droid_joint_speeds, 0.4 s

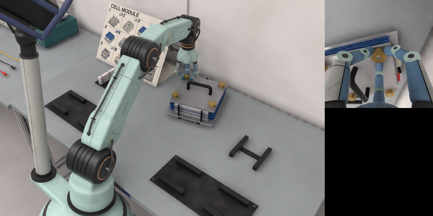R joints -10 35 60 -2 75 36, 591 98 93, 0 0 -100, 89 -45 0, 24, tips 0 -20 147, 17 9 147, -17 11 146. Torso joints 169. Base. Camera -404 -634 991, 56 50 -66, 65 -76 -2

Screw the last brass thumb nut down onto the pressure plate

[0.00, 0.00, 0.00, 0.00, 0.00, 0.00, 0.72, 0.000, -0.052, 0.008, 0.053, 0.026, 0.014, -0.043, 0.038, 0.013, 0.000, 0.000, 0.000, 0.000]
